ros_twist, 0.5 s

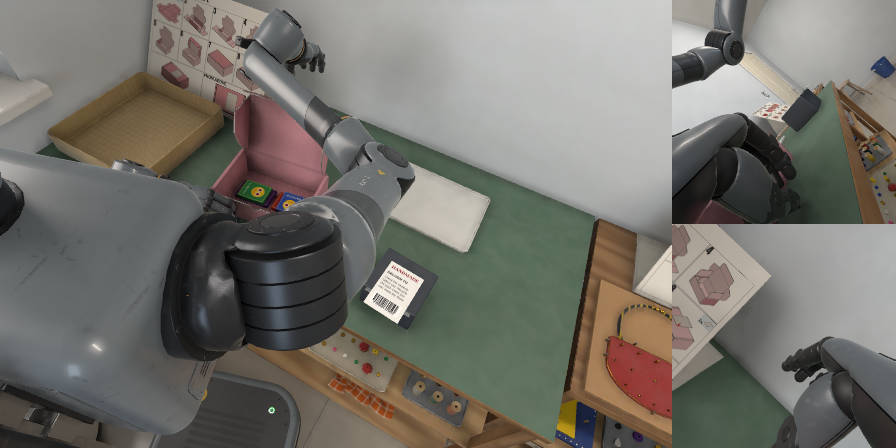R 734 -64 211, 12 -2 -99, 98 -14 12, 96, tips 17 -13 122, 29 107 123, 6 107 125, -18 107 121. L 407 34 28, 13 -59 -80, 15 81 -57, 10, tips 17 -34 124, 25 -60 124, 6 -60 124, -14 -60 121. Base. Camera -66 -271 773, 58 6 -81, 19 -98 7

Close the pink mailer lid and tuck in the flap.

right_twist: {linear: {x: -0.099, y: 0.020, z: -0.028}, angular: {x: 0.04, y: 0.24, z: 0.00}}
right_gripper: {position: 0.096}
right_thumb: {thumb_x: 0.000, thumb_y: 0.000, thumb_z: 0.000}
right_index: {index_x: 0.000, index_y: 0.000, index_z: 0.000}
right_middle: {middle_x: 0.000, middle_y: 0.000, middle_z: 0.000}
right_ring: {ring_x: 0.000, ring_y: 0.000, ring_z: 0.000}
left_twist: {linear: {x: 0.010, y: -0.009, z: -0.009}, angular: {x: 0.00, y: 0.00, z: 0.00}}
left_gripper: {position: 0.010}
left_thumb: {thumb_x: 0.000, thumb_y: 0.000, thumb_z: 0.000}
left_index: {index_x: 0.000, index_y: 0.000, index_z: 0.000}
left_middle: {middle_x: 0.000, middle_y: 0.000, middle_z: 0.000}
left_ring: {ring_x: 0.000, ring_y: 0.000, ring_z: 0.000}
cmd_vel: {linear: {x: 0.000, y: 0.000}, angular: {z: 0.000}}
